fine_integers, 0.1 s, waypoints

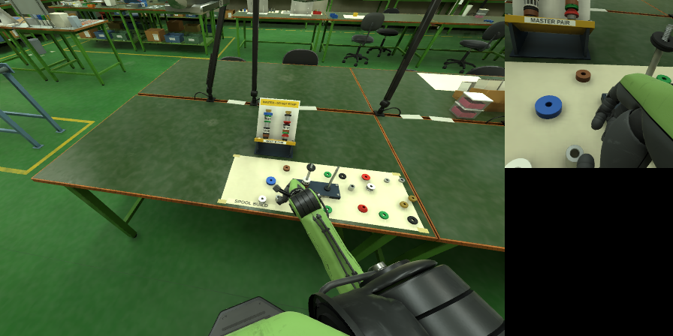R 477 -264 49, 33 28 -90, 64 -77 0, 19, tips 17 23 106, 17 71 107, 6 43 74, -10 40 66. Base. Head -18 48. Camera 125 -24 663, 64 -21 -74, -31 -95 0
47702,-26409,4942,-27515,-9872,-6284,1862,1658,2328,10631,1680,7061,10748,648,4321,7379,-1017,4011,6570,0,0,0,-3157,8363

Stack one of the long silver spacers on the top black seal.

47727,-25932,3717,-27379,-10133,-6266,1804,1699,2249,10661,1656,7039,10748,648,4346,7339,-1019,4011,6580,-3,0,-4,-3135,8344
